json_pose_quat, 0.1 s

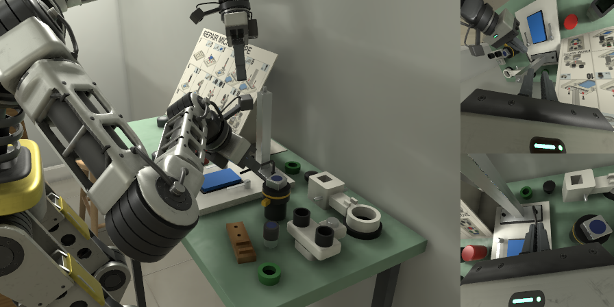R 430 -152 71, 69 16 -71, 22 -98 -1, 4. L 463 -25 227, -7 -40 -91, 40 83 -40, 16. Base. Camera 78 -847 484, 36 82 -44, 92 -40 -1
{"right": {"position": [0.430, -0.152, 0.071], "rotation": [0.046, -0.919, -0.101, -0.379], "gripper": 0.004}, "left": {"position": [0.463, -0.025, 0.227], "rotation": [0.008, 0.207, 0.955, -0.210], "gripper": 0.016}, "base": [0.000, 0.000, 0.000]}

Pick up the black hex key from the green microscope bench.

{"right": {"position": [0.429, -0.148, 0.070], "rotation": [0.031, -0.922, -0.070, -0.379], "gripper": 0.000}}
